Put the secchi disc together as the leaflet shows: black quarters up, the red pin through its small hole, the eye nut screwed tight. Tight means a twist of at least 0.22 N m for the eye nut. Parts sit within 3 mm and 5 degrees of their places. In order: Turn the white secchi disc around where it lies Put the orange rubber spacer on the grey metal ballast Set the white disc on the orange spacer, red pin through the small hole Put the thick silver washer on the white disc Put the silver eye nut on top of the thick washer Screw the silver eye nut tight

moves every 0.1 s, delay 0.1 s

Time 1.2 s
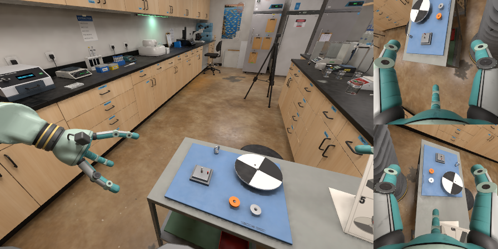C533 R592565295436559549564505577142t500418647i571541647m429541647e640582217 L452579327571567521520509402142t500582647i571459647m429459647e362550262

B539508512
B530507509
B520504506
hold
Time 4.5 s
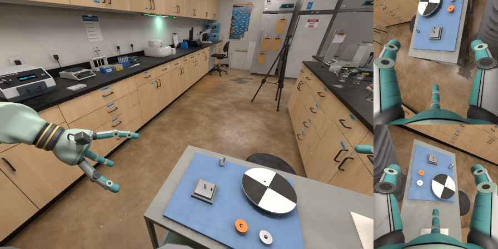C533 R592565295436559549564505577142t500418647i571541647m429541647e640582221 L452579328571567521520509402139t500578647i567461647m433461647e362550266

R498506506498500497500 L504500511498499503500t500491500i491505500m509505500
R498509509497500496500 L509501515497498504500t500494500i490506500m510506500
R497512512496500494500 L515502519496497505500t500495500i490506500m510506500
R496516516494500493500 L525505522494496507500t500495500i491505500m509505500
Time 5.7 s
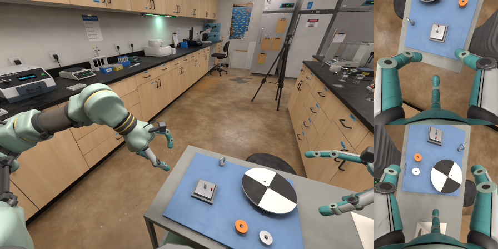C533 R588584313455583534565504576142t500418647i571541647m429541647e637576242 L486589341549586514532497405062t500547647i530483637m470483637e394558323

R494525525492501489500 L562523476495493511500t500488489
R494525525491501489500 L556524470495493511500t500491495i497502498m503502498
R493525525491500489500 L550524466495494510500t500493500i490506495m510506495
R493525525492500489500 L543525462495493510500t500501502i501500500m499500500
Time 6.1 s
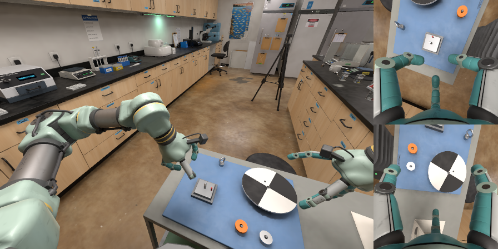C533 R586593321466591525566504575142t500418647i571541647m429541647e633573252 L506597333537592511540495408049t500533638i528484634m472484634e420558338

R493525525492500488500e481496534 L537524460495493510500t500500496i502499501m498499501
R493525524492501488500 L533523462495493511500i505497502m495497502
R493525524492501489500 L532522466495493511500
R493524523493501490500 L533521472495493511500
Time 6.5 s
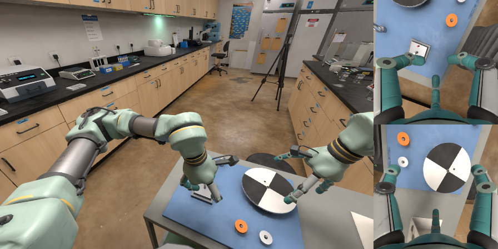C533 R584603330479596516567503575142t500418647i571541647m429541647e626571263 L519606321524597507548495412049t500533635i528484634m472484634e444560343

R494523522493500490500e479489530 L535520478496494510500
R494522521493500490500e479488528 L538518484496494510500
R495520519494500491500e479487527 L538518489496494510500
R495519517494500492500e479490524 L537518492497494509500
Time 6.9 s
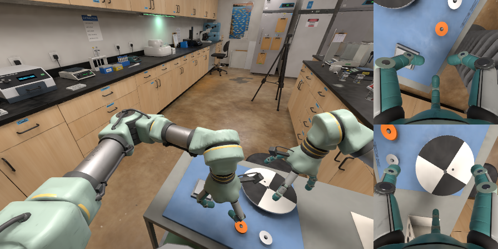C533 R582611337490599507567501574142t500418647i571541647m429541647e619568273 L531613314511599504555497416049t500533634i528484634m472484634e464562343

R496518515495501493500e479492523 L532520493497494508500
R496516513496500494500 L526522494498495507500
R496516511497500495500 L520523495499497505500
R497514508 L515523497
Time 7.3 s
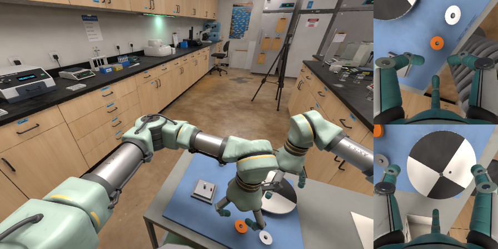C533 R581618342498600501567501574142t500418647i571541647m429541647e613566279 L541621312501600500560500420049t500533634i528484634m472484634e478565340

R497514506 L510522497
R498512504500500499500 L506520498
R498511503 L503517498e501517497
R499509501 L501514499
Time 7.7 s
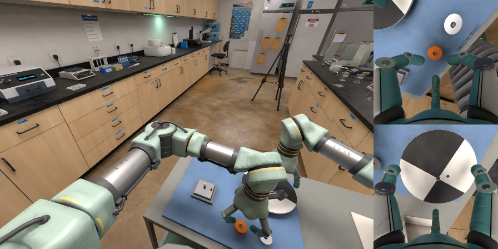C533 R581623344500600500567500574142t500418647i571541647m429541647e610568281 L545628311500600500561501421049t500533634i528484634m472484634e481570338

R498507500 L500512499
R499504500 L500508500
R499502500 L499505499
hold
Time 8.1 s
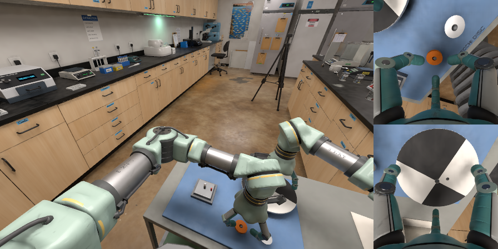C533 R581625345500600500567500574142t500418647i571541647m429541647e610569281 L545632311500600500561500421049t500533634i528484634m472484634e481573337

R499500499
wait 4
R499498499
R498497498 L499498499
hold
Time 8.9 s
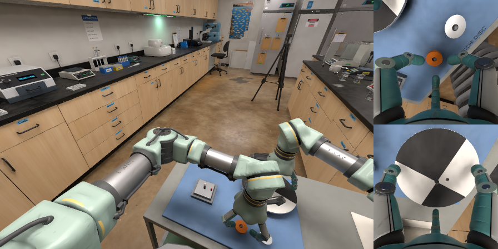C533 R581626345500600500567500574142t500418647i571541647m429541647e610569281 L545633311500600500561500421049t500533634i528484634m472484634e481573338

hold
L499498499
hold
hold
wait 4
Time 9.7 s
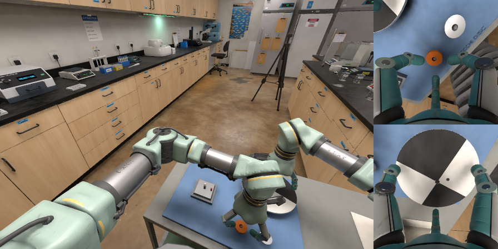C533 R581626345500600500567500574142t500418647i571541647m429541647e610569281 L545633311500600501561500421049t500533634i528484634m472484634e481573338

hold
R499503501 L499505501
R500508502 L499512502499500500500
R500513502 L499517502
R500514501 L499518501
R499512500 L499514500
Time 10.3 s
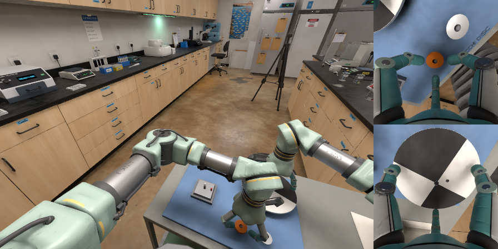C533 R581629346500600500567500574142t500418647i571541647m429541647e609571281 L545637312500600500561500421049t500533634i528484634m472484634e480576337

R499508499e497502502 L499510499
R499504499e498499502
hold
hold
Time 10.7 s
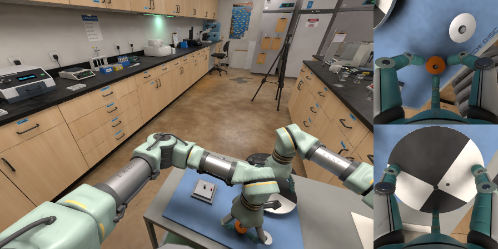C533 R581631346500600500567500574142t500418647i571541647m429541647e609571281 L545640312500600500561500421049t500533634i528484634m472484634e480578337

hold
hold
Lt500491499i493504499m507504499
Lt500488499i490506499m510506499
hold
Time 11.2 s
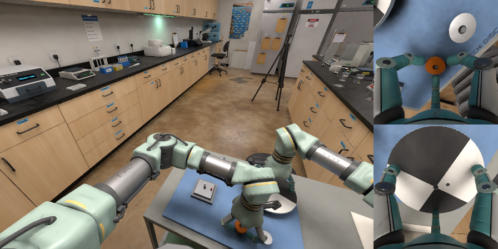C533 R581631346500600500567500574142t500418647i571541647m429541646e609571281 L545640312500600500561500421038t500526634i524486633m476486633e480578337

Lt500497499i498501499
Lt500497498i497502498m502502498
Lt500495497i494504496m505503496
Lt500493496i491505495m508505495
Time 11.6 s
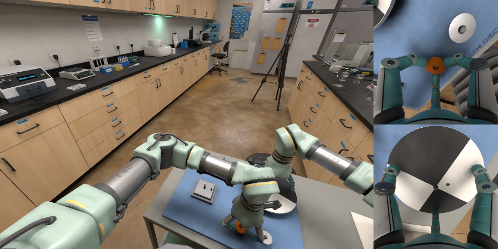C533 R581631346500600500567500574142t500418647i571541647m429541646e609571281 L545640312500600500561500421034t500524634i523487633m478487633e480578337

Lt500493496i491505495m508505495
R500501499500511500500 L499496499
R499501499500531500500m501500500 L499492499
R499501499500549500500 L499485500
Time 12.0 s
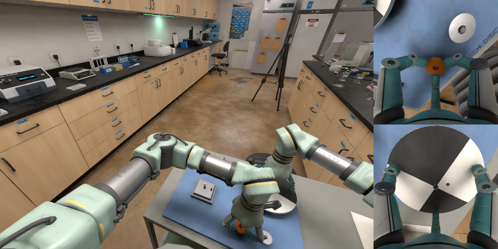C533 R581631346500600500575500566142t500418646i571541647m429541646e609572281 L545640312500600500561500421033t500524633i522487633m479488633e480577337

R499501499500560500500 L499479500500501500500
R500501498500564500500 L498469502500504500500
R500501498500565500500e496508502 L495458505500506500500
R500501498500565500500 L487453515500508500500
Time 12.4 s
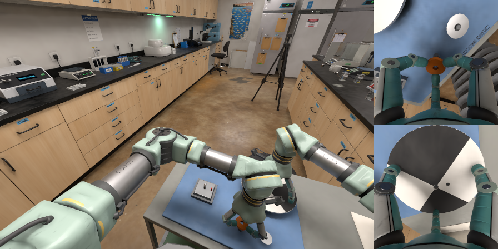C533 R581631346500600500600500492142t500418646i572541646m430542646e609575281 L544629313500600500557500418033t500524633i522487633m479488633e480571338

R499501499500564500500t500501500m500499501e497501502 L477457528500510500500e471469513
R499501499500564500500 L467470540500511500500
R499501499499564500500m500498501e497499503 L462483547500511500500
R499501499499558500500 L461493548500510500500
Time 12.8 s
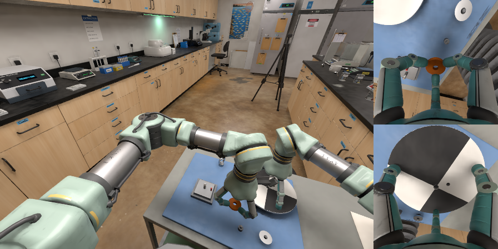C533 R581631346500600500575500434142t500418646i572541646m429542647e608575281 L536619324500600500548500412033t500524633i522487633m479488633e468561342

R499501499500547500500i499500501 L464498545500509500500
R499501498500531500500t500501501 L468500539500508500500
R500501498500517500500i498500501e498502501 L472500534501507500500
L477500528501505500500
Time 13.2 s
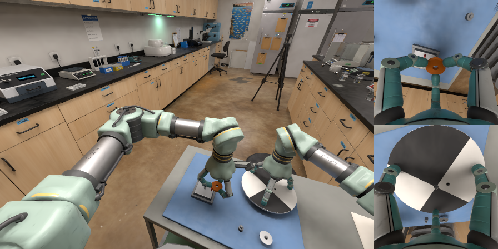C533 R581631346500600500540500408142t500418647i572541647m429541647e608575281 L524619339500600500538500408033t500524633i522487633m479487633e454558344

R500501498m500498500 L481500523501504501500
L485499518500503501500
L489499513500503500500
L493499508
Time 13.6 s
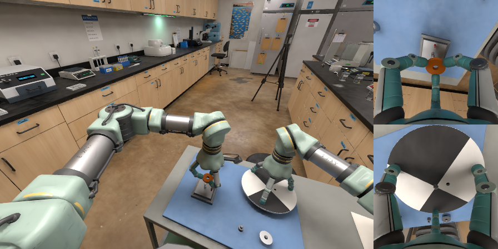C533 R581631346500600500539500408142t500418647i571541647m429540646e608575281 L519620346500600500534500406033t500524633i522487633m479487633e449557344

Ri498500500
hold
hold
hold
Rm501500500
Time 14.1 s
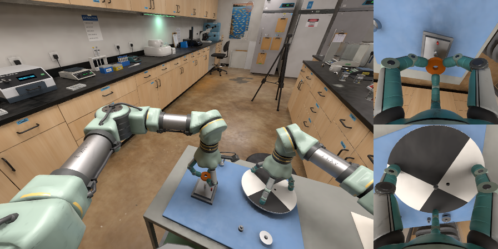C533 R581631346500600500539500408142t500418646i571541646m429541647e608575281 L518620346500600500534500406033t500524633i522487633m479487633e448557344

Ri498499501m502500501
Rt500501500
hold
L501499499
hold
Ri497499501
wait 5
Rm502500500
hold
R500499498 L500502498
R500495498t500501501 L500509498
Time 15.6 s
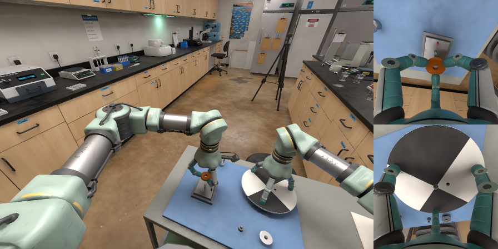C533 R581631346500600500539500408142t500418646i571541646m429541646e608575281 L518620346500600500534500406033t500524633i522487633m479487633e448557344

R500490498i497500502 L500517498
R500486498m500500501 L500523499t500493496i492506496m507505496
R500485499i501500500m499500500 L500523499
R500487499t500499499i502500499 L500519499
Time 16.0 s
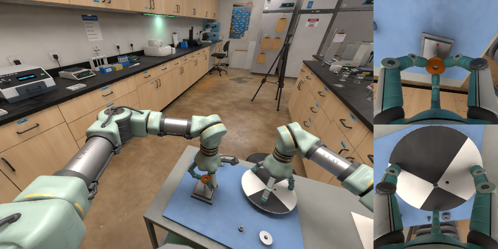C533 R581629346500600500539500408142t500419647i569541648m430541647e609573281 L518626346500600500534500406033t500524633i522487633m479487633e448561343

R499490499 L500515499
L500513499
L499514499e503513499
L499515498e501516498
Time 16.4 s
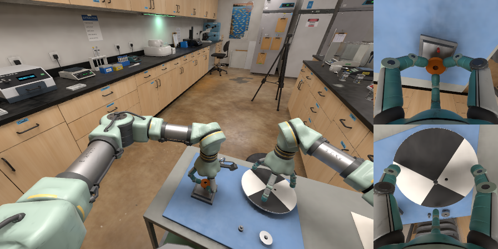C533 R581626346500600500539500408142t500418646i571541647m429541647e609571281 L518631346500600500534500406033t500524633i522488633m479488633e448565343

L500514499e502515498
L500510499e504509499
L500507499
R500499498
